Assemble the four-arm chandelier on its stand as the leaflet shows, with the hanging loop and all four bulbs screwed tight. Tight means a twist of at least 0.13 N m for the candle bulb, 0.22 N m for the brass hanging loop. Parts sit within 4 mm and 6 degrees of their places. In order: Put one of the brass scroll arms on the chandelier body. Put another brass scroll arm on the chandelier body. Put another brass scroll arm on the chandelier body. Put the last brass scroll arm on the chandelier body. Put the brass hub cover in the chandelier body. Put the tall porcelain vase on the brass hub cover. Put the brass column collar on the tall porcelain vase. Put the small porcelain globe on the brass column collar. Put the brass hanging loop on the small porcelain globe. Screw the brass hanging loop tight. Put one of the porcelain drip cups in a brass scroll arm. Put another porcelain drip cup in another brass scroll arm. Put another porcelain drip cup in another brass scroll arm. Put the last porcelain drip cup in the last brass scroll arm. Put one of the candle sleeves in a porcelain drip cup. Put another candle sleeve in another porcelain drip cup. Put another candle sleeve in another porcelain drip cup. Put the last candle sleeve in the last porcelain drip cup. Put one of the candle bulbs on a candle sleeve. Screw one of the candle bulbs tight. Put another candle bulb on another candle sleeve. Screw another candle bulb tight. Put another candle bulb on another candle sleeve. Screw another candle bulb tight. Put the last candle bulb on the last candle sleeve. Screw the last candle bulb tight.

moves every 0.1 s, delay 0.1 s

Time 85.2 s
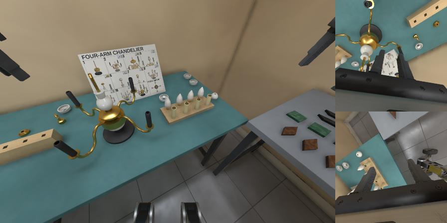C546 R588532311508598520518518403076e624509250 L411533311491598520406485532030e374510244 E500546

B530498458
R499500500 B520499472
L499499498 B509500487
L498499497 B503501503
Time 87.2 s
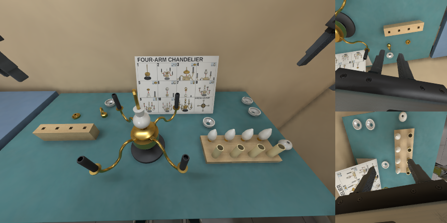C546 R587533312508598520519518404076e625509249 L411533311491598520406485532030e374511250 E500546

R501499499
L500500501
hold
hold
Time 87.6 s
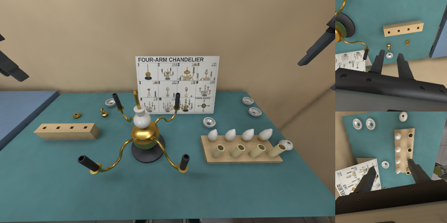C546 R587532312508598520519519404076e625509250 L411533311491598520406485532030e374510250 E500546

hold
L496508505499504502540
L490518511498509504540
L484529518497515506533
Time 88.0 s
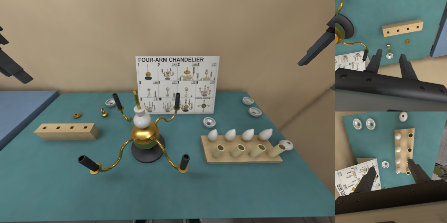C546 R587532312508598520519519404076e624509250 L410535313490598520408483536057e374511250 E500546

L480537522495519508500
L478541525494521509500
L477542526494522509500
L476542527494523509500
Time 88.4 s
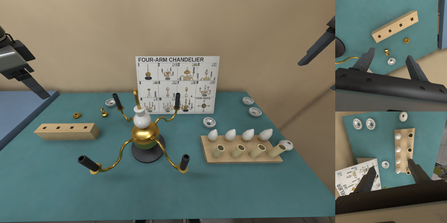C546 R587532312508598520519519404076e625509250 L401551323484597515425477562075e374514253 E500546

L477542527494523509500e505501515
L477542527493522509500
L477542527493522509500
L477543527492523508500
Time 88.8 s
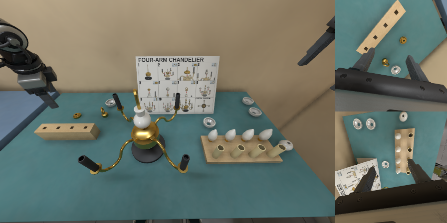C546 R587532312508598520519519404076e625509250 L390570334475596512453478586075e376516260 E500546

L477542527491522508500
L477542527491522508500
L477541527491522507500
L478539525491520506500
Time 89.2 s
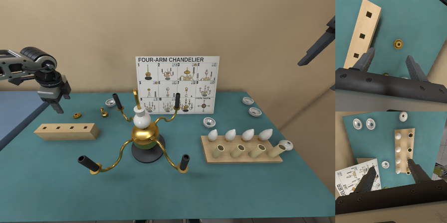C546 R587532312508598520519519404076e625509250 L380589346467594507487488598075e382519272 E500546

L481535523492518506500
L487525517494514504500
L492516511497509503500
L496507506499504502500
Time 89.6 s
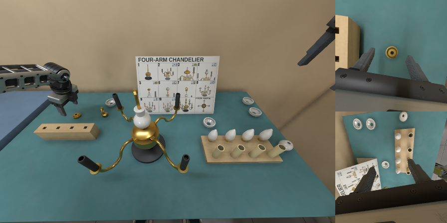C546 R587532312508598520519519404076e625509250 L373603354462592505512499599075e390527283 E500546

L499502502
hold
hold
L499507501501500500482
L498516501
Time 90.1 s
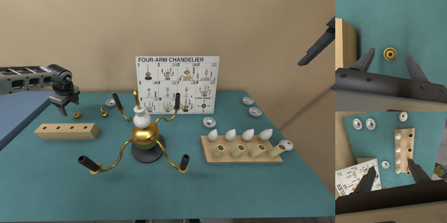C546 R587532312508598520519519404076e625509250 L372604355461592505514500599075e391528285 E500546

L498523501
L498525501500500499500
L499521501
L499515501
